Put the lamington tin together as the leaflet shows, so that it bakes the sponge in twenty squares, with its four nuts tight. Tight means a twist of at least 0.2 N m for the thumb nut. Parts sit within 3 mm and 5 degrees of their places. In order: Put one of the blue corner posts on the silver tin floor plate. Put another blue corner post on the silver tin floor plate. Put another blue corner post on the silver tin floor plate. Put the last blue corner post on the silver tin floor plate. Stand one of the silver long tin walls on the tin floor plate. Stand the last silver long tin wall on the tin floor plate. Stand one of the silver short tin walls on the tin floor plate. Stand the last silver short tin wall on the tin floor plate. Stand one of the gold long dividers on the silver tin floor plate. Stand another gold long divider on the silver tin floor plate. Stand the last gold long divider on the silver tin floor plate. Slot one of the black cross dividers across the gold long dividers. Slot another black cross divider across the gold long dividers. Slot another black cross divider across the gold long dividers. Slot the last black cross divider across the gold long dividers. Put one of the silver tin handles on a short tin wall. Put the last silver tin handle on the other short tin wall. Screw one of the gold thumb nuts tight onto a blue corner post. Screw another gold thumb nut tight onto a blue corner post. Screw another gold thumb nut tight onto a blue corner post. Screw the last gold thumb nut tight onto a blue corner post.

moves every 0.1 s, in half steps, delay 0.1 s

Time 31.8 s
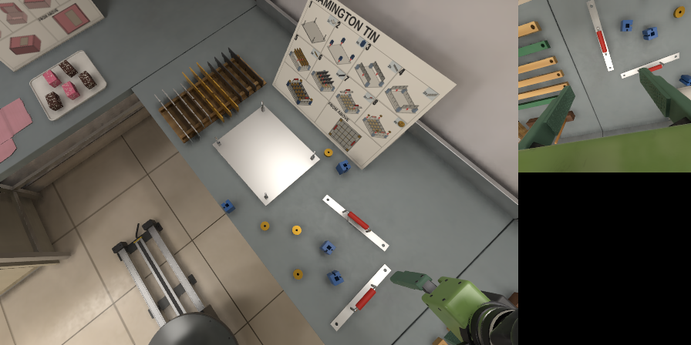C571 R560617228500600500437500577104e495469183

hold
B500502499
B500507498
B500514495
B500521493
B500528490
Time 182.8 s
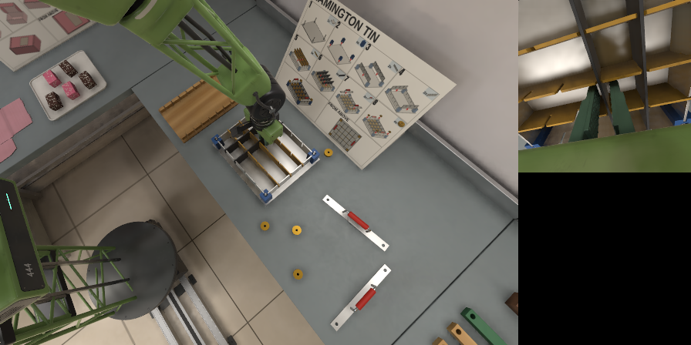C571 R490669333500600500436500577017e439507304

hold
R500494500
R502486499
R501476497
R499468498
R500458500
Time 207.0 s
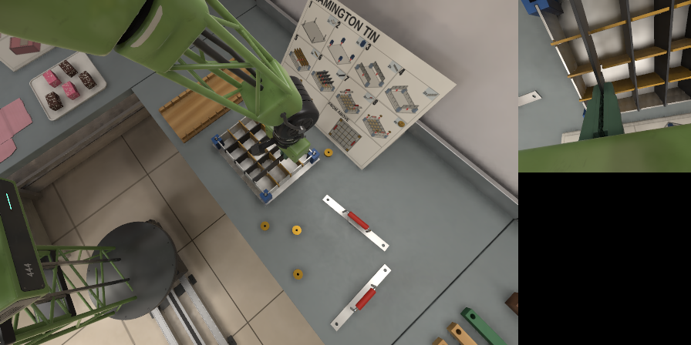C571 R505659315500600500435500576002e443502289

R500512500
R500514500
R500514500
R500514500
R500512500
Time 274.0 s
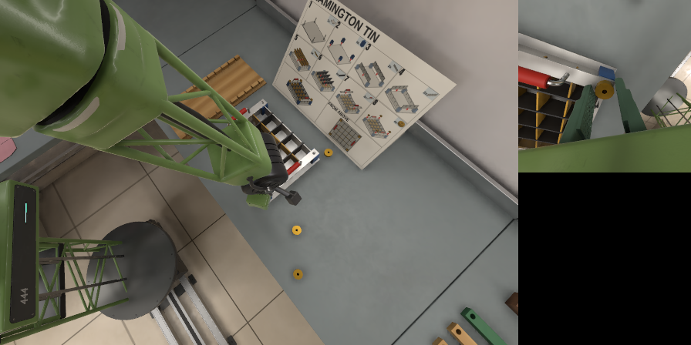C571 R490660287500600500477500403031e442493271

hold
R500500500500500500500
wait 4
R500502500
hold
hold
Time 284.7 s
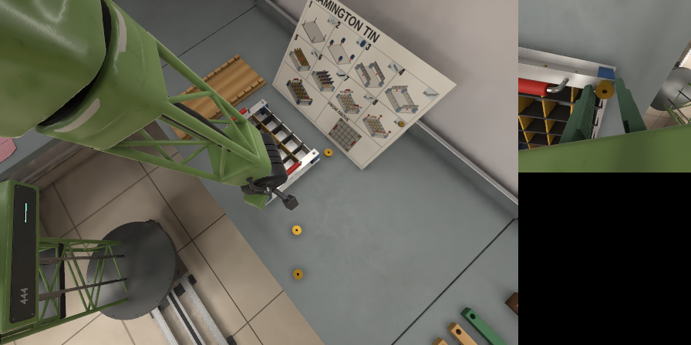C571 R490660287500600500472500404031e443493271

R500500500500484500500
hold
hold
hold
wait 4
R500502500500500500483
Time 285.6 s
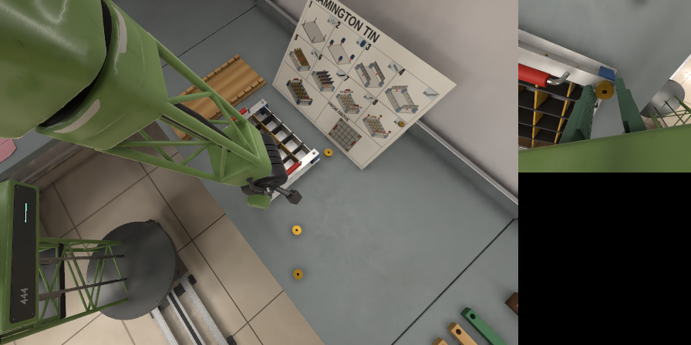C571 R490660287500600500478500402031e443493271

hold
R500500500
hold
hold
hold
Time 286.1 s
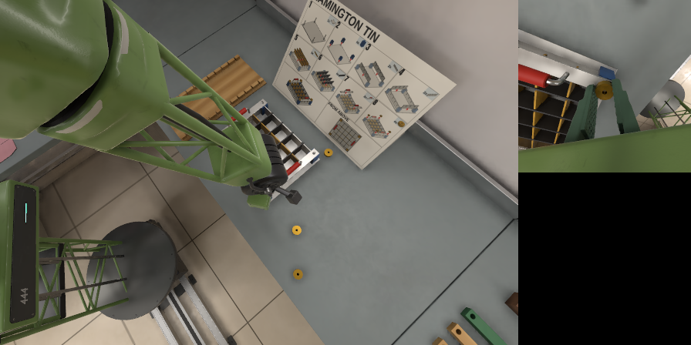C571 R490661287500600500478500402023e443493271

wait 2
R500498500500524500500
R500498500500552500500
R500498500500570500500
R500498500500578500500
R500498500500582500500
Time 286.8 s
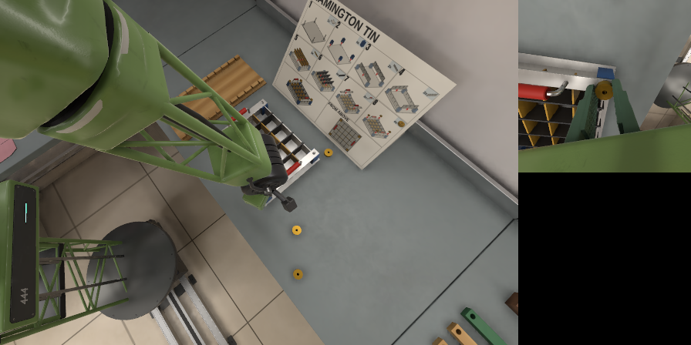C571 R490661287500600500449500414023e443493271

R500498500500582500500
R500498500500582500500
R500498500500582500500
R500498500500582500500
R500498500500584500500
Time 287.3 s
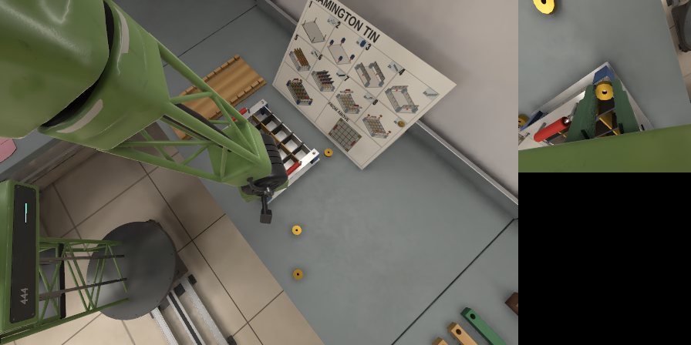C571 R490661287500600500402500481023e443493272

R500498500500584500500
R500498500500582500500
R500498500500582500500
R500498500500582500500
R500498500500582500500
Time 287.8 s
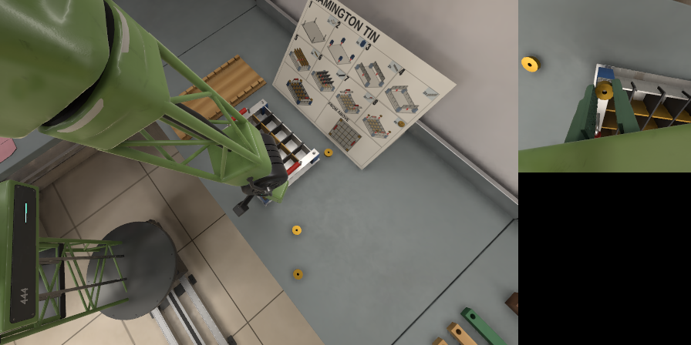C571 R490661287500600500416500555023e443493272

R500498500500582500500
R500498500500584500500
R500498500500584500500
R500498500500582500500
R500498500500582500500
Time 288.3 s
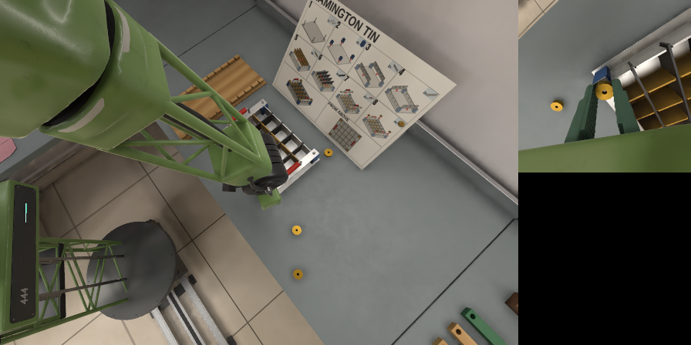C571 R490661287500600500470500596023e443493272

R500498500500582500500
R500498500500576500500
R500498500500566500500
R500498500500544500500
hold
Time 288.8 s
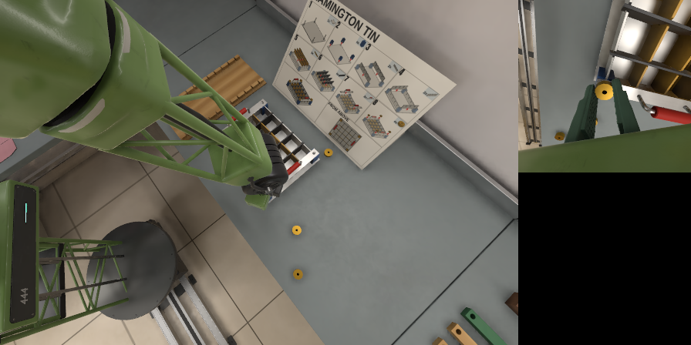C571 R490661287500600500539500592023e443493272

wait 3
R500496500
hold
hold
R500496500500536500500
R498496501500568500500
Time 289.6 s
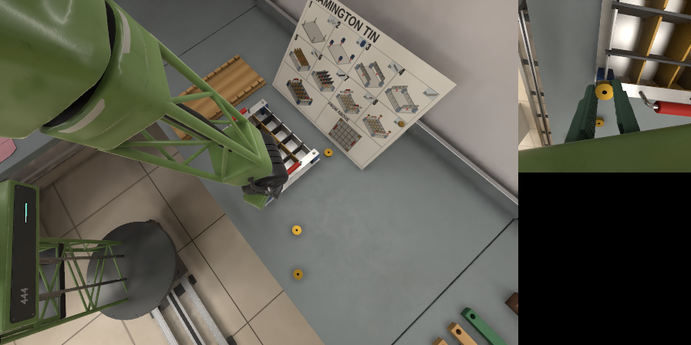C571 R490661287500600500553500585023e443493272

R498496501500558500500
R500496500500528500500
hold
hold
hold
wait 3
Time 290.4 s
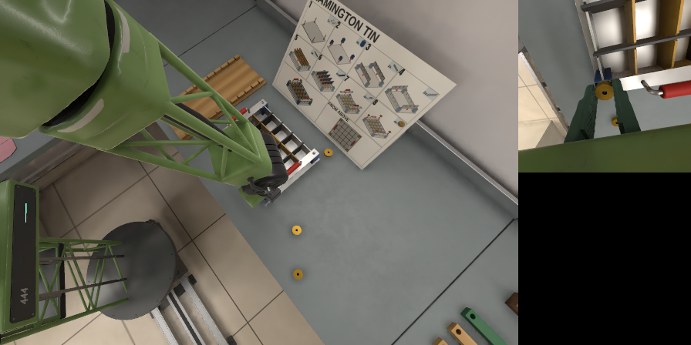C571 R490661287500600500573500568024e443493272

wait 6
R500496500499502498514
R500496500499502498510
R500498500500502500500
hold
hold
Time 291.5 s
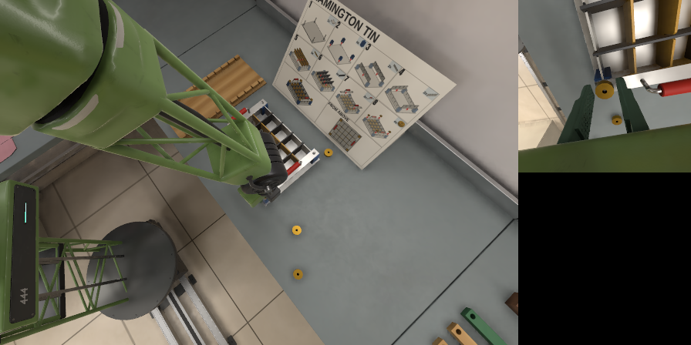C571 R490660287500600500574500568034e442493272

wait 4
R500502500
hold
hold
hold
R500496500
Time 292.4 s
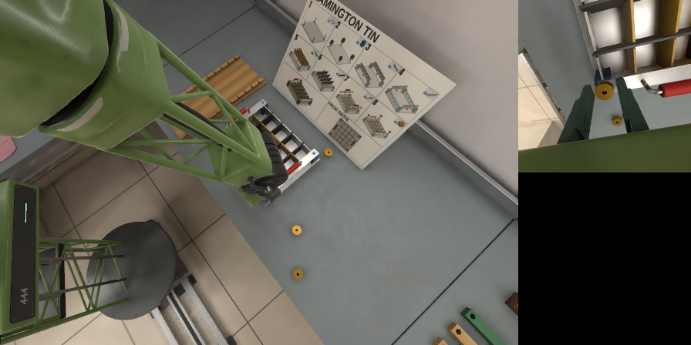C571 R490661287500600500574500568034e443493272

R500492500
R500488500
R500484500
R500478500
R502472499500498500500
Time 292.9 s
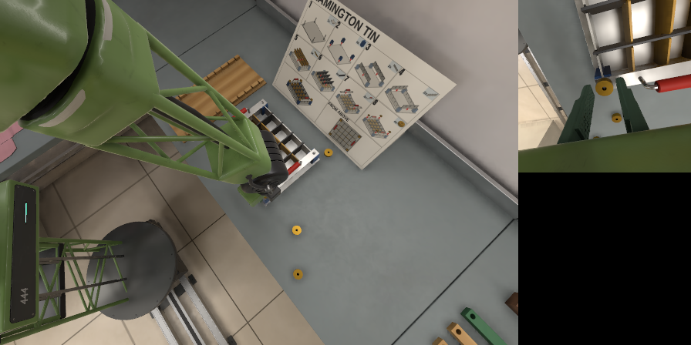C571 R490657287500600500574500568034e441491271

R506474494500488500500
R510480489500476500500
R515488483500468500500
R518496479500466500500
R519502478500464500500
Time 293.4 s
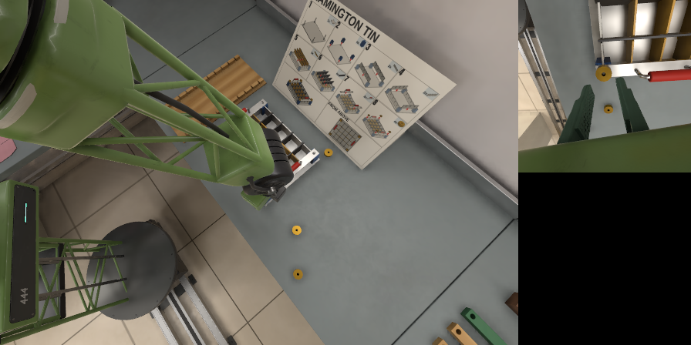C571 R493652284500600500557500582034e439488268

R518504479500462500500
R518504479500464500500
R519504478500464500500
R519504478500464500500
R519504478500462500500
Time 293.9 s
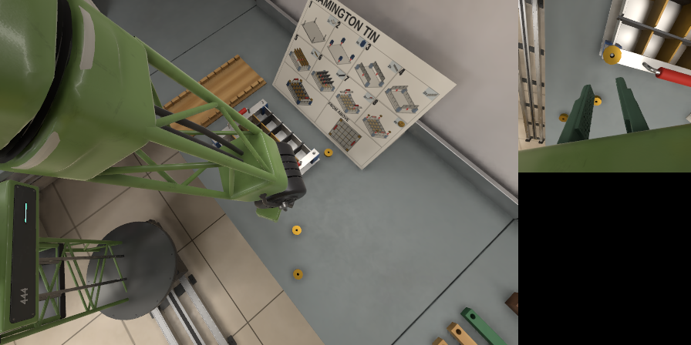C571 R498653278500600500526500596034e442490263

R519504478500462500500
R519506478500464500500
R518506479500464500500
R518504479500464500500
R519504478500464500500
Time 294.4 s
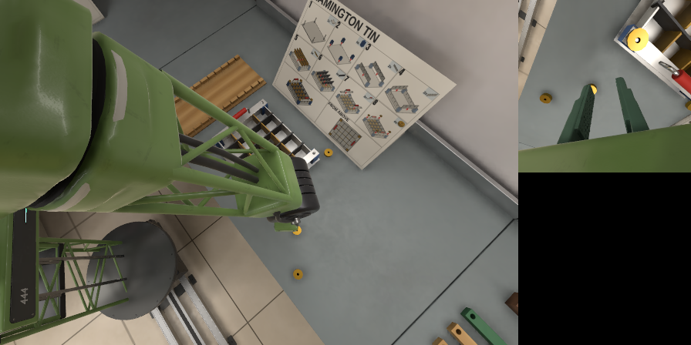C571 R503655273500600500495500600034e445492260

R519504478500464500500
R519504478499464498500
R518504479499462498500
R518506479500462500500
R519510478500464500500
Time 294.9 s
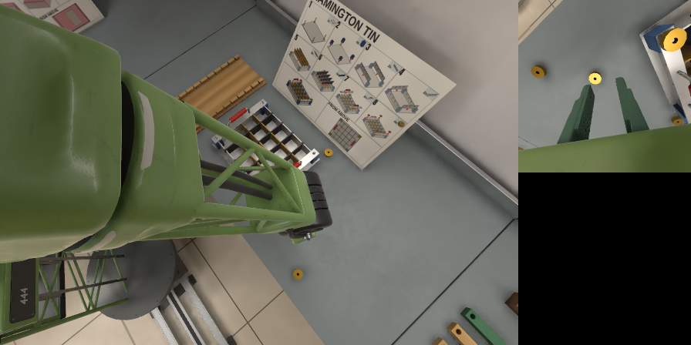C571 R508656267500600500462500592034e447494256

R516514480500464500500
R514518484500464500500
R509522492500464500500
R504526495500464500500
R502528499500464500500
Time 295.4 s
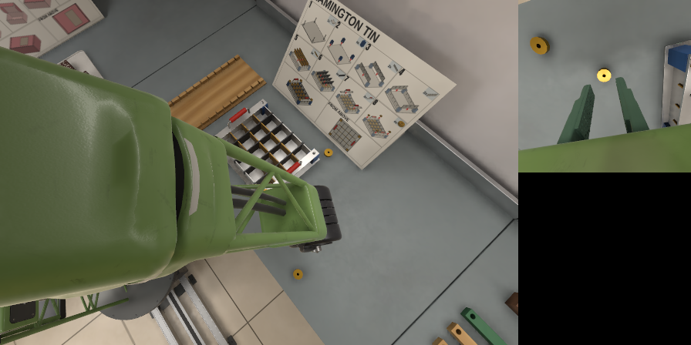C571 R511661263500600500431500572034e452499253

R502528499500464500500
R500528500500462500500
R499528498500464500500
R500530500500472500500
R500530500500480500500
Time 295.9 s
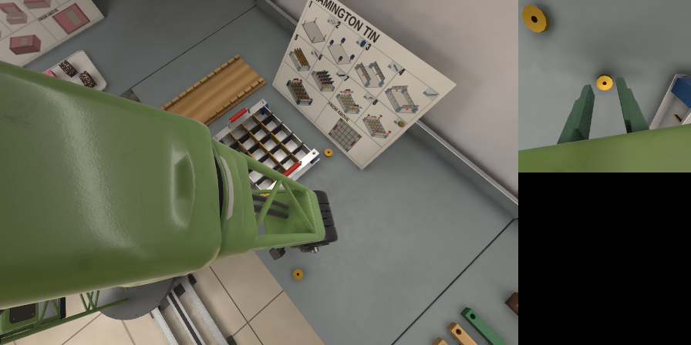C571 R512669263500600500411500546034e456505254

R498524501499488498500
R500518500
R500514500
R500510500
R500504500
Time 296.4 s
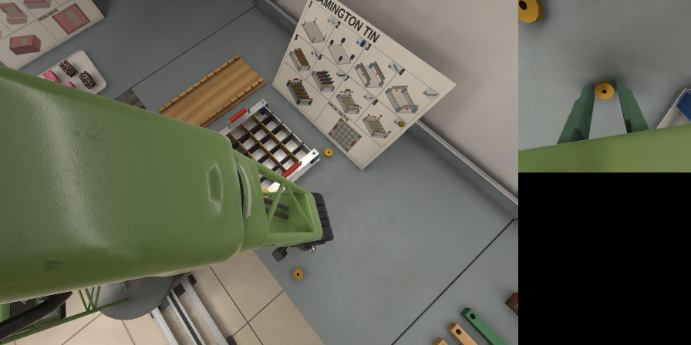C571 R512674263500600500409500542034e458508254

hold
R500502500
hold
R500500500500500500480
hold
hold
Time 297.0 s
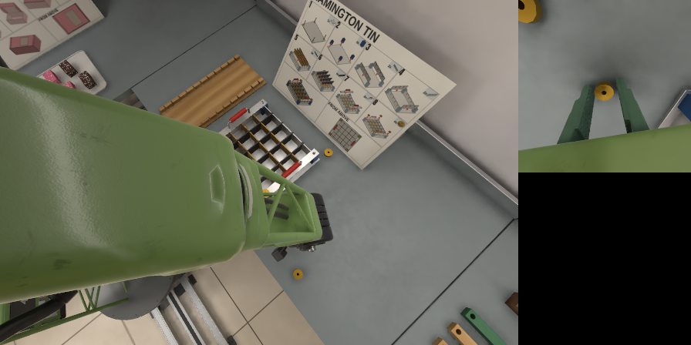C571 R511674263500600500409500542034e458508254

hold
hold
hold
hold
hold
R500492500
